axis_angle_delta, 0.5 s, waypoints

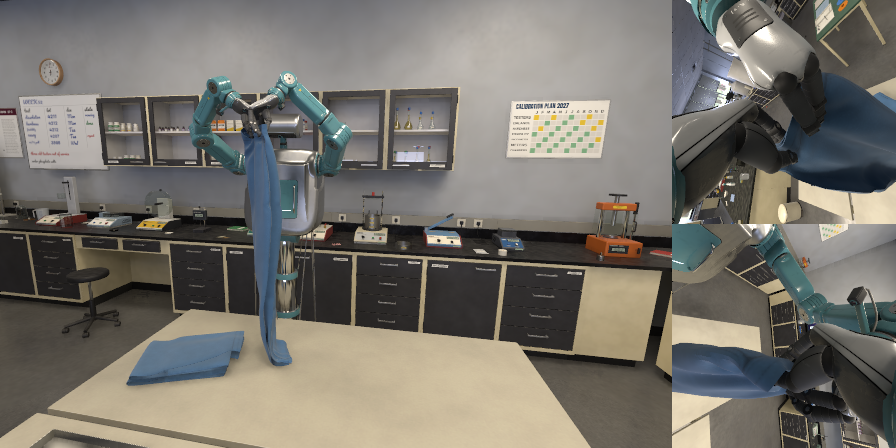R 448 37 893, 38 30 -88, -57 82 3, 1, tips 15 36 125, 22 52 126, 5 54 128. L 493 76 897, 26 14 -96, -57 82 -4, 2, tips 14 -33 124, 23 -49 125, 8 -51 127. Base. Camera 1595 531 778, -97 -16 -18, -16 99 1

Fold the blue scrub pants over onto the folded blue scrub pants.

right position: 0.6 -2.1 -1.6; rotation: -0.64 0.33 -0.70 0.7; gripper: 0.0; thumb: 0.4 3.3 -1.5; index: -0.3 -2.1 -1.0; middle: 0.0 -1.4 -0.8
left position: 0.7 -1.8 -1.9; rotation: -0.02 0.48 -0.88 1.0; gripper: 0.0; thumb: 0.5 -2.9 -1.2; index: -0.4 2.0 -1.0; middle: -0.3 1.2 -0.7
base: 0.0 0.0 0.0
